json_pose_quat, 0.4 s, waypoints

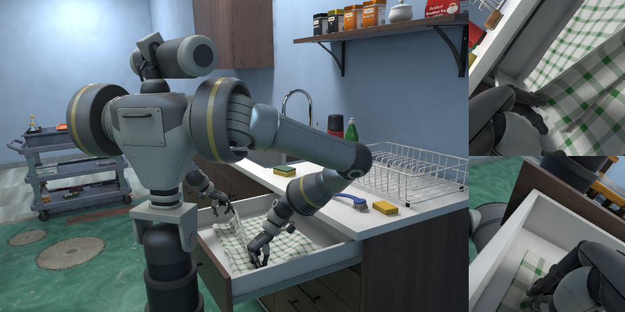R 250 -181 803, -14 -10 -98, -57 82 0, 0, tips 12 30 105, 20 39 104, 5 38 105, -8 36 47, -18 35 43. L 536 73 836, 10 7 -99, -63 78 -1, 44, tips 12 -19 104, 20 -93 103, 5 -58 105, -9 -34 56, -18 -33 50. Camera -672 -493 1425, 90 37 -25, 36 -93 -6
{"right": {"position": [0.250, -0.181, 0.803], "rotation": [0.083, 0.296, -0.951, 0.025], "gripper": 0.000, "thumb": [0.012, 0.030, 0.105], "index": [0.020, 0.039, 0.104], "middle": [0.005, 0.038, 0.105], "ring": [-0.008, 0.036, 0.047], "little": [-0.018, 0.035, 0.043]}, "left": {"position": [0.536, 0.073, 0.836], "rotation": [0.060, -0.333, 0.941, 0.018], "gripper": 0.044, "thumb": [0.012, -0.019, 0.104], "index": [0.020, -0.093, 0.103], "middle": [0.005, -0.058, 0.105], "ring": [-0.009, -0.034, 0.056], "little": [-0.018, -0.033, 0.050]}}

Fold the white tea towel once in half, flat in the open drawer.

{"right": {"rotation": [0.084, 0.297, -0.951, 0.026], "thumb": [0.015, 0.058, 0.093], "index": [0.015, 0.027, 0.099], "middle": [0.003, 0.026, 0.098]}, "left": {"position": [0.523, 0.084, 0.837], "rotation": [0.043, -0.384, 0.922, 0.016], "thumb": [0.013, -0.019, 0.104], "index": [0.018, -0.096, 0.101]}}
